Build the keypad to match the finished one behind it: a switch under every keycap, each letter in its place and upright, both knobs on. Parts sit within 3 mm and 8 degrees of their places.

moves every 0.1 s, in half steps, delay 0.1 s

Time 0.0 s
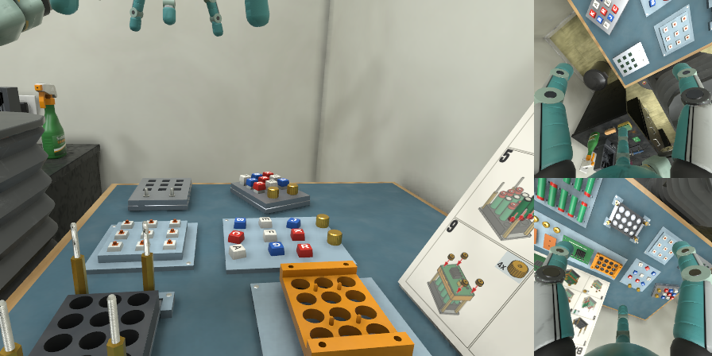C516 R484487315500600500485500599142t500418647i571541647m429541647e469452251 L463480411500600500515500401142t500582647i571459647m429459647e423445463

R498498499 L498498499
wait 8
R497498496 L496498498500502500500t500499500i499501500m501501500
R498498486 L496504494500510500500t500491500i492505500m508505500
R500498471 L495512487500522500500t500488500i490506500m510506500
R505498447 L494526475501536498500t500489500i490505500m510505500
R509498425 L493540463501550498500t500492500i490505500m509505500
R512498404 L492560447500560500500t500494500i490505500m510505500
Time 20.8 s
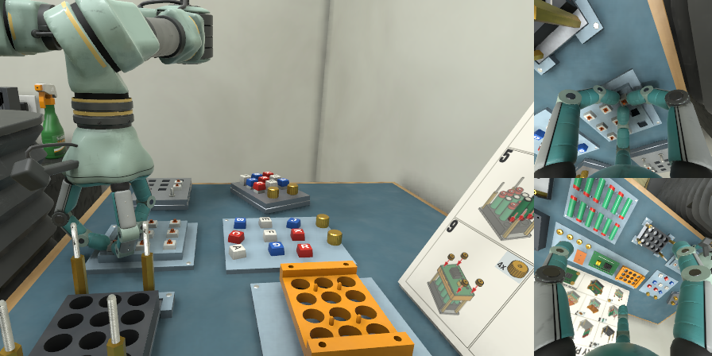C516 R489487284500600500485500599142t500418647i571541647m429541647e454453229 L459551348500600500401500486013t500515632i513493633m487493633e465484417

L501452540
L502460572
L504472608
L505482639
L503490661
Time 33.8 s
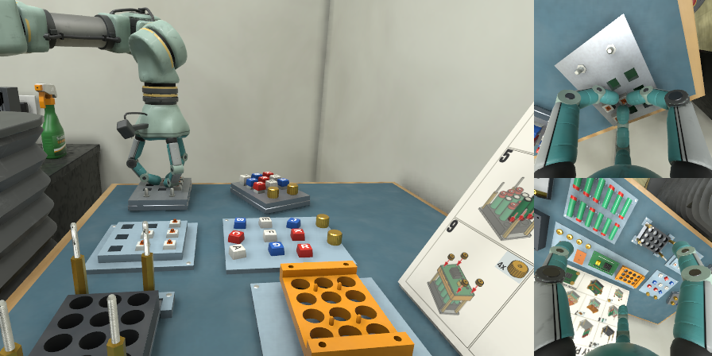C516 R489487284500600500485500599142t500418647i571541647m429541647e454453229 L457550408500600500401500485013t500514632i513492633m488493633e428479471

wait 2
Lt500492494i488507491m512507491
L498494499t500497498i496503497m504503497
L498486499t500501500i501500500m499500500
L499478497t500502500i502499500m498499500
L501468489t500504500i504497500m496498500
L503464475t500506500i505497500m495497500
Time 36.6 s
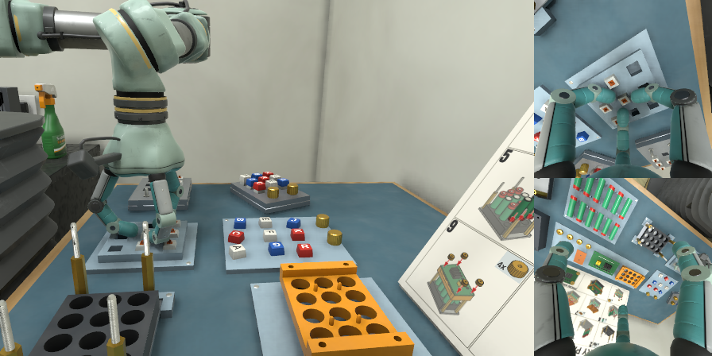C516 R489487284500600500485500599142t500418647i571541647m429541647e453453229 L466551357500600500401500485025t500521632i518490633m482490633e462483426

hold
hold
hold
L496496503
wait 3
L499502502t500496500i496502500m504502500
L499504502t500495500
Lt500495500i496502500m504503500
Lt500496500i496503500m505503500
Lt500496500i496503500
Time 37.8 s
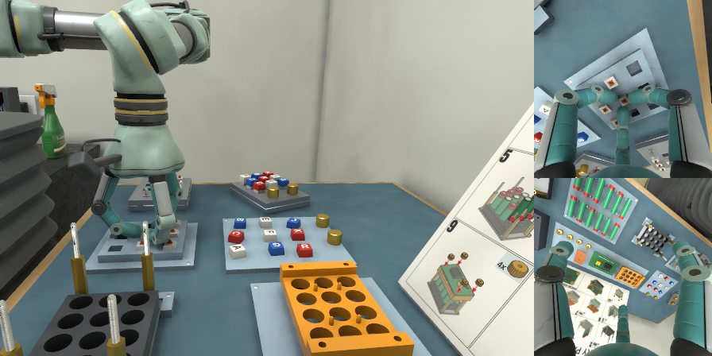C516 R489487284500600500485500599142t500418647i571541647m429541647e453453229 L466552357500600500401500485017t500516632i514492633m486492633e462483426

Lt500501500i496503500m504502500
Lt500499499i498501498m502501498
L497500501t500497497i495503495m506503495
L496492503t500494496i492504493m508504493
L496480503
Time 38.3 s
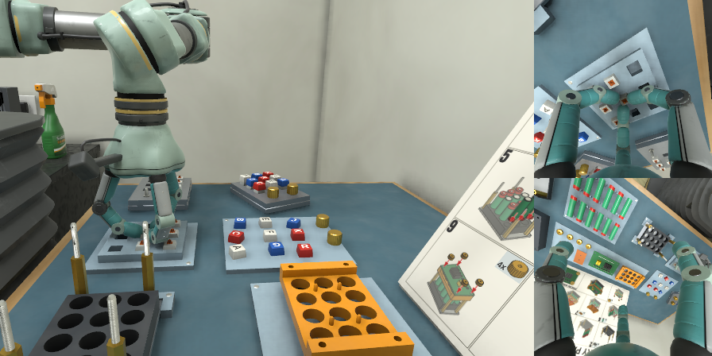C516 R489487284500600500485500599142t500418647i571541647m429541647e453453229 L466552357500600500401500485014t500515632i513493633m488493633e462483426

L496466505
L495456511
L494454532
L489460557
L484472590
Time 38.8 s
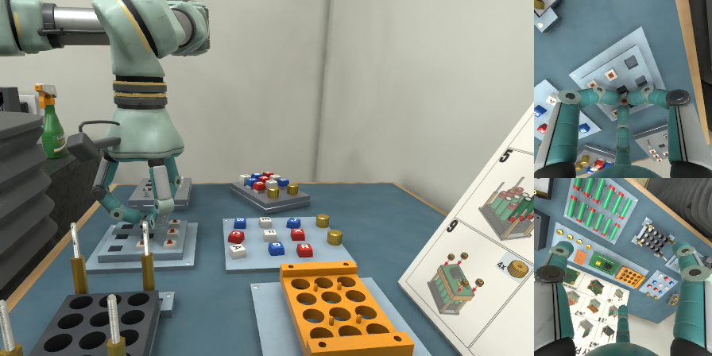C516 R489487284500600500485500599142t500418647i571541647m429541647e453453229 L465546358500600500401500485013t500515632i513493633m488493633e461479428

L480482617
L473490642
L468492655
L469496660
L468498655
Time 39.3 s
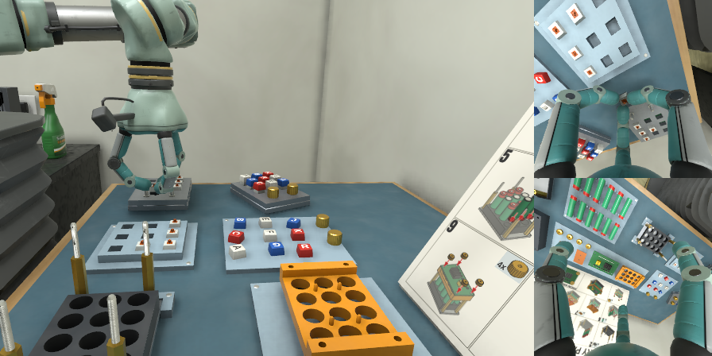C516 R489487284500600500485500599142t500418647i571541647m429541647e453453229 L462542381500600499401500485013t500515632i513493633m488493633e449475450

L473500642
L474502625
L481506602
L486512577
L490520549
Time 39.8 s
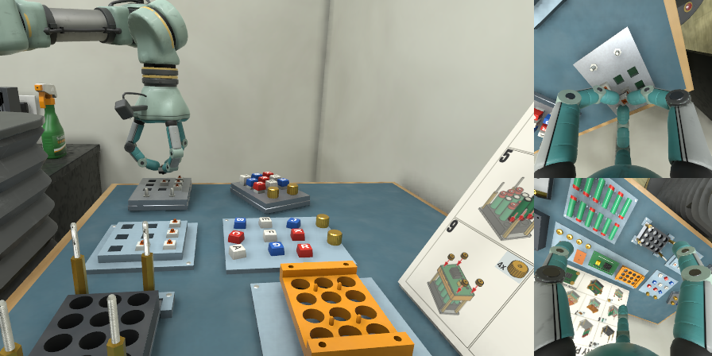C516 R488486284500600500485500599142t500418647i571541647m429541647e453453229 L456543410500600499401500485013t500515632i513493632m488493633e424475473

L494524526
L497522512
L498516504
hold
hold
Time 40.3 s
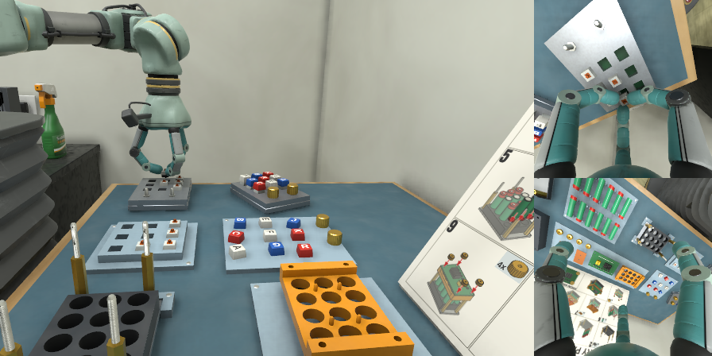C516 R489487284500600500485500599142t500418647i571541647m429541647e453453229 L456547415500600500401500485013t500515632i513493632m488493633e421477475

L496500498
hold
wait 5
L499498497
hold
hold
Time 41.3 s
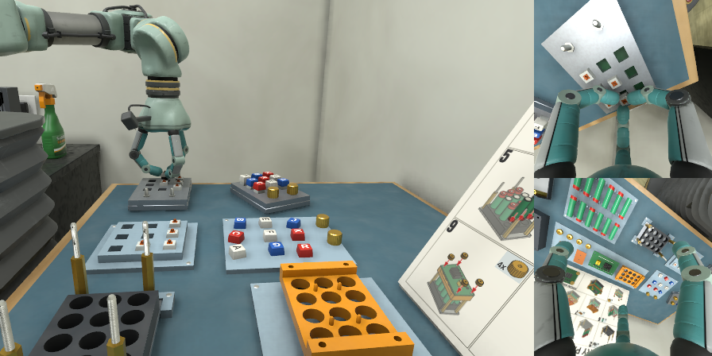C516 R488486284500600500485500599142t500418647i571541647m429541647e453453229 L456548414500600500401500485013t500515632i513493632m488493633e422478475

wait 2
L499500502t500492495i487506491m513507490
L498502504t500489493i484508488m516509487
L498506504
L499512502
L498516499
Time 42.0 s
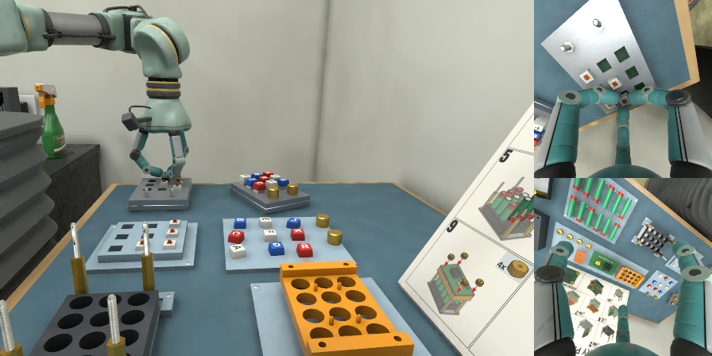C516 R489486284500600500485500599142t500418647i571541647m429541647e453453229 L456548415500600500401500485013t500515632i513493633m488493633e421478475

L498518499
L498516499
hold
L498514499
hold
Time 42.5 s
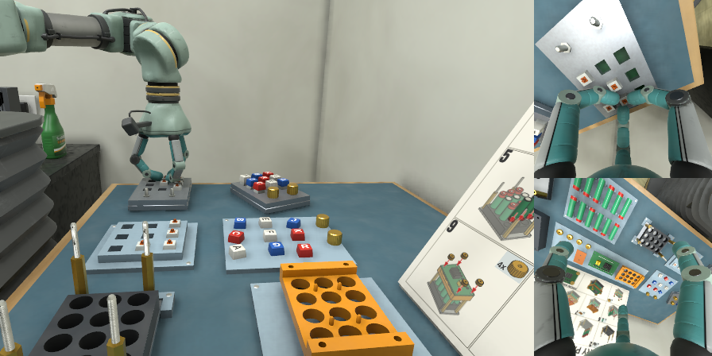C516 R488486284500600500485500599142t500418647i571541647m429541647e454453229 L456550415501600499401501485013t500515632i512493632m487493633e421479475

L498506499
L498500499
L498498499
L498498499502498501500
hold
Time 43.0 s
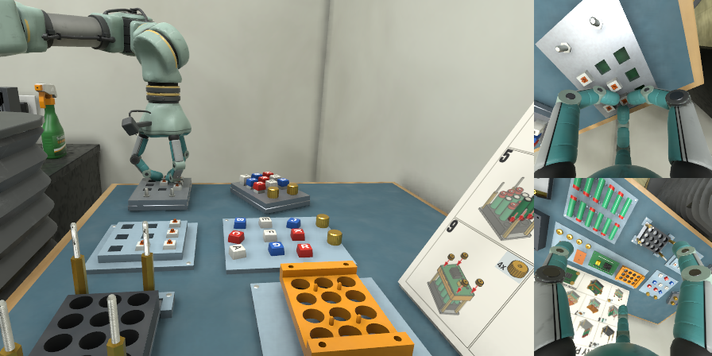C516 R489487284500600500485500599142t500418647i571541647m429541647e454453229 L456550415500600499401500485013t500515633i512493632m488493633e421479475

hold
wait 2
L498498499t500494496i492505494m509505494
L500494500t500501500i499500500m501500500
L497488501t500502500i501499500m499499500
L498480499t500503500i503498500m497498500
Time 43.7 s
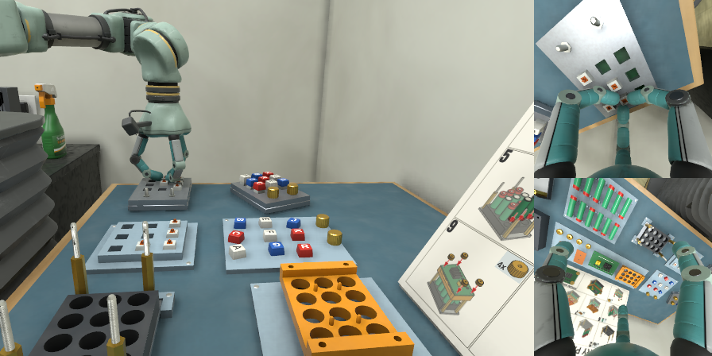C516 R489486284500600500485500599142t500418647i571541647m429541647e453453229 L456550415500600499401500484013t500515632i512493632m488493633e421479475

L501470489t500504500i504497500m496498500
L503462475t500504500i504498500m495497500
L508464446i503498500
L512470419t500501500
L519480385
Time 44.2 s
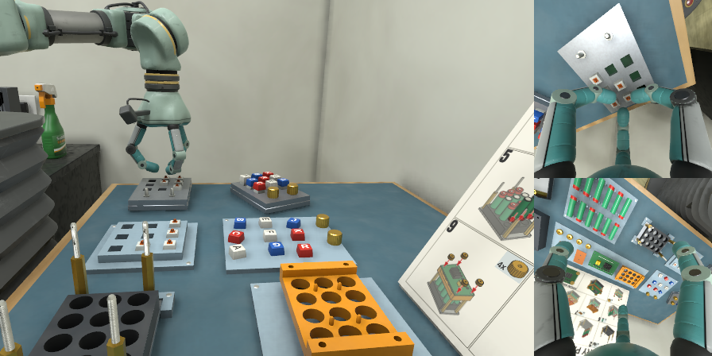C516 R488486284500600500485500599142t500418647i571541647m429541647e453453229 L457545410500600500401500484024t500521633i517490632m482490633e424476473

L521490362
L524494341500502500500
L524498332
L526498329e613512350
L526498333e597518347
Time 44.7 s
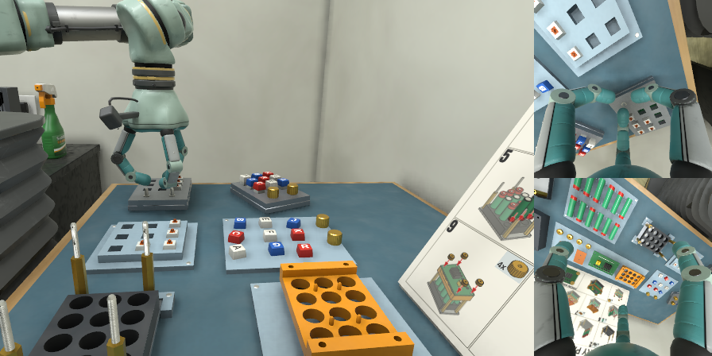C516 R489487284500600500485500599142t500418647i571541647m429541647e453453229 L462543382500600501401500485025t500521633i517490632m482490633e447475453

L524500346
L520506364
L515516390
L508528418
L504534449
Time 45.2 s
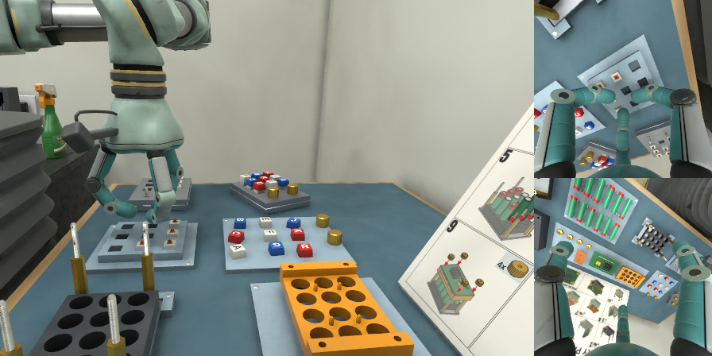C516 R489487284500600500485500599142t500418647i571541647m429541647e453453229 L466544353500600501401500485025t500521633i517490632m482490633e462478425

L500534476
L499528493
L498518499
L499510502
hold
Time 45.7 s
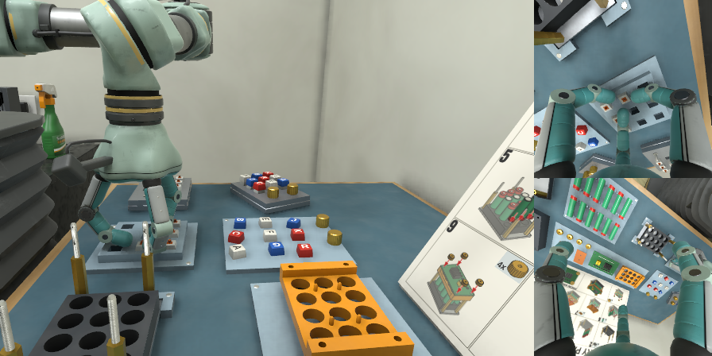C516 R489487284500600500485500599142t500418647i571541647m429541647e454453229 L467551349500600500401500485025t500521633i517490632m482490633e465482418

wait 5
L496498503
hold
hold
hold
L496502503t500495500i497502501m504502500
L496504503t500494500i496502501m505503500
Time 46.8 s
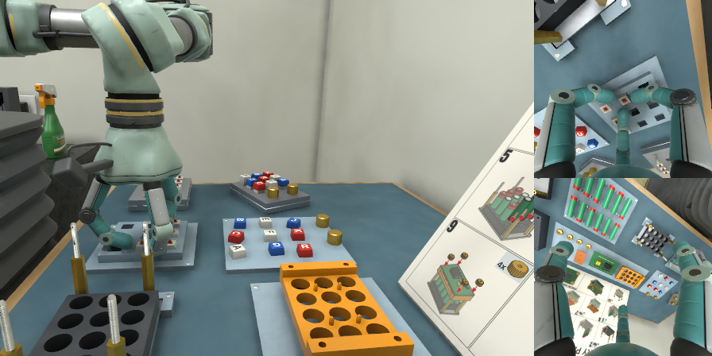C516 R489487284500600500485500599142t500418647i571541647m429541647e453453229 L467551349500600500401500485024t500520633i517490632m482490633e464483418

Li496502500
Lt500496500i495503500m505503500
Lt500496500i496503500m505502500
Lt500502500i500501500m505502500
Lt500499499i497502498m503501498
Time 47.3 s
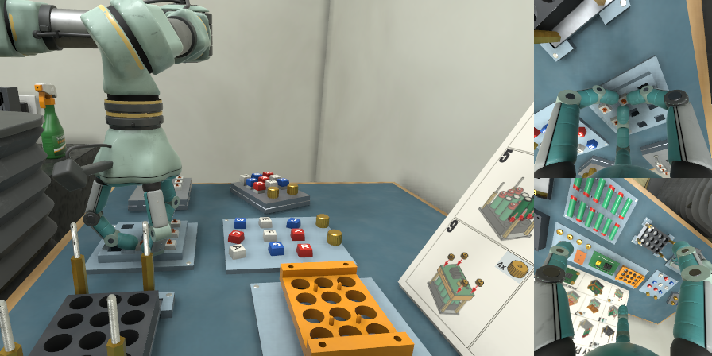C516 R488487284500600500485500599142t500418647i571541647m429541647e454453229 L467551349500600500401500485013t500514633i513492634m487493634e464483419

L496500503t500497497i494503495m506503495
L496490500t500494496i491505493m508504493
L495480502t500494496
L495464506
L492452516
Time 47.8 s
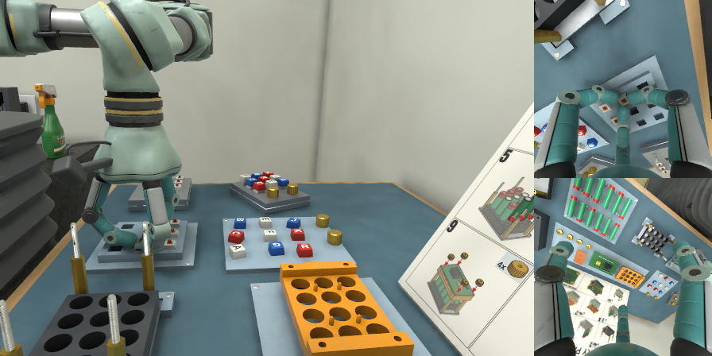C516 R489487284500600500485500599142t500418647i571541647m429541647e454453229 L467550349500600500401500485013t500515632i514493633m488493633e464482419

L487452541
L479460568
L468474604e461486601
L460484631e445494626
L451492654e424502650
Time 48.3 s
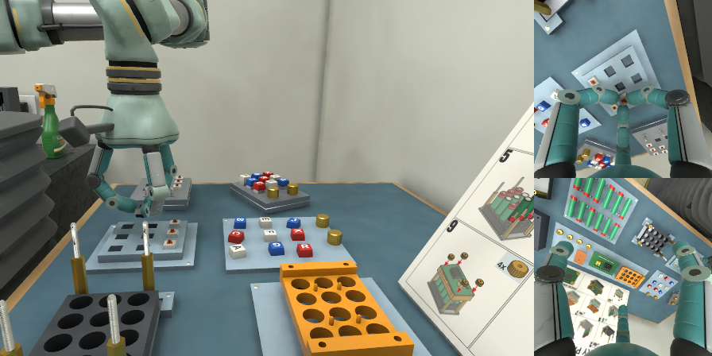C516 R489487284500600500485500599142t500418647i571541647m429541647e454453229 L463543363500600500401500485013t500515632i514493633m488493633e459477433

L450496662e407500655
L449498655
L454502640
L460504616
L469510594
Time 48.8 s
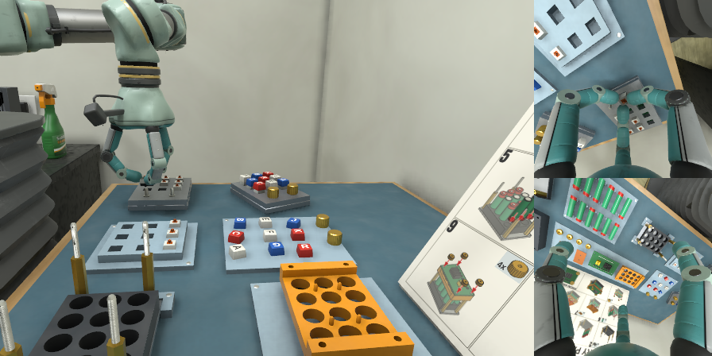C516 R488487284500600500485500599142t500418647i571541647m429541647e453453229 L454543390501600499401501485013t500515632i514493633m488493633e444476457

L479518563
L487524538
L492524516
L497518507
L499510502
